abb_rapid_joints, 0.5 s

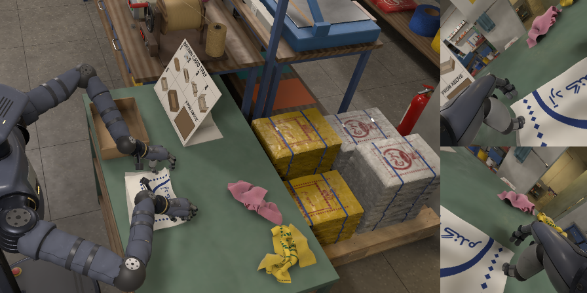R joints 78 40 -97 108 26 -68 86, 595 -127 870, 21 -1 -98, 98 -1 21, 46, tips 15 16 124, 23 77 125, 6 77 125, -10 40 66, -22 39 59. L joints 95 33 -119 108 31 -61 101, 592 113 870, 21 0 -98, -98 0 -21, 45, tips 15 -17 124, 24 -77 125, 7 -77 125, -10 -40 66, -21 -39 60. Torso joints 660. Base. Camera 226 -1037 2270, 33 62 -72, 93 -36 11
T_ROB_R: MoveAbsJ [78.0,39.6,-97.3,108.1,25.9,-68.4,85.9], vmax, fine, tool0;
T_ROB_R: g_MoveTo 45.8;
T_ROB_R: Set_thumb [14.9,16.3,124.0];
T_ROB_R: Set_index [23.4,77.2,125.4];
T_ROB_R: Set_middle [6.0,76.9,125.4];
T_ROB_R: Set_ring [-10.1,40.1,65.9];
T_ROB_R: Set_little [-21.8,39.5,59.0];
T_ROB_L: MoveAbsJ [95.4,33.2,-119.0,107.8,30.8,-61.5,101.2], vmax, fine, tool0;
T_ROB_L: g_MoveTo 45.0;
T_ROB_L: Set_thumb [15.3,-16.9,124.0];
T_ROB_L: Set_index [23.6,-77.2,125.0];
T_ROB_L: Set_middle [6.6,-76.5,125.3];
T_ROB_L: Set_ring [-9.9,-40.1,66.3];
T_ROB_L: Set_little [-21.1,-39.1,59.8];
Set_torso [660.2];
Set_base [0.0,0.0,0.0];

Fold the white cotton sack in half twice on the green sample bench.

T_ROB_R: MoveAbsJ [87.2,46.9,-94.3,117.6,44.4,-70.9,75.6], vmax, fine, tool0;
T_ROB_R: g_MoveTo 46.1;
T_ROB_R: Set_thumb [14.8,16.0,123.7];
T_ROB_R: Set_index [23.3,77.3,125.4];
T_ROB_R: Set_middle [6.0,77.1,125.5];
T_ROB_R: Set_ring [-10.3,40.4,65.0];
T_ROB_R: Set_little [-21.4,39.7,58.4];
T_ROB_L: MoveAbsJ [107.7,40.4,-118.8,117.0,49.1,-59.1,88.4], vmax, fine, tool0;
T_ROB_L: g_MoveTo 44.8;
T_ROB_L: Set_thumb [15.2,-17.1,124.0];
T_ROB_L: Set_index [24.0,-77.4,125.4];
T_ROB_L: Set_middle [6.6,-76.4,125.3];
T_ROB_L: Set_ring [-9.9,-40.2,65.6];
T_ROB_L: Set_little [-21.3,-39.1,59.6];
